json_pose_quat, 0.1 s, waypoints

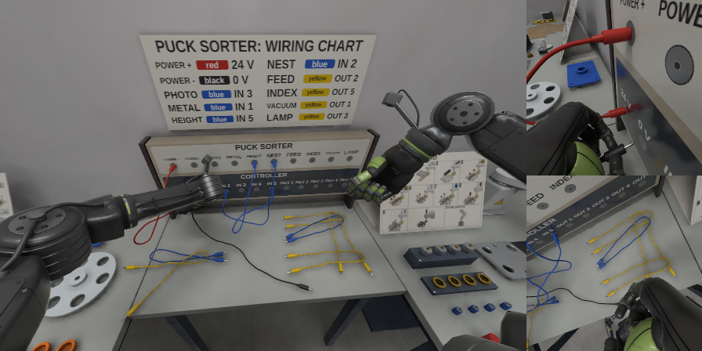R 351 -298 329, -4 87 -49, 37 -44 -82, 14, tips 17 27 106, 17 67 108, 7 43 74, -10 40 66, -21 40 59. L 654 73 124, 52 -12 -85, -22 -98 0, 0, tips 18 -35 106, 19 -56 108, 6 -45 63, -10 -43 56, -22 -42 51. Base. Head -17 36. Camera 107 -29 604, 77 -24 -59, -29 -96 0
{"right": {"position": [0.351, -0.298, 0.329], "rotation": [0.500, -0.845, -0.173, -0.078], "gripper": 0.014, "thumb": [0.017, 0.027, 0.106], "index": [0.017, 0.067, 0.108], "middle": [0.007, 0.043, 0.074], "ring": [-0.010, 0.040, 0.066], "little": [-0.021, 0.040, 0.059]}, "left": {"position": [0.654, 0.073, 0.124], "rotation": [0.030, 0.955, -0.107, 0.275], "gripper": 0.000, "thumb": [0.018, -0.035, 0.106], "index": [0.019, -0.056, 0.108], "middle": [0.006, -0.045, 0.063], "ring": [-0.010, -0.043, 0.056], "little": [-0.022, -0.042, 0.051]}, "base": [0.000, 0.000, 0.000], "head": [-0.297, 0.627]}

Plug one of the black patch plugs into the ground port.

{"right": {"rotation": [0.496, -0.847, -0.172, -0.080], "thumb": [0.017, 0.026, 0.106], "index": [0.017, 0.067, 0.107], "middle": [0.007, 0.044, 0.073], "ring": [-0.010, 0.041, 0.065]}, "left": {"position": [0.657, 0.069, 0.124], "thumb": [0.020, -0.052, 0.097], "index": [0.023, -0.039, 0.096], "middle": [0.006, -0.044, 0.063], "little": [-0.021, -0.042, 0.051]}, "base": [0.000, 0.000, -0.001], "head": [-0.286, 0.627]}
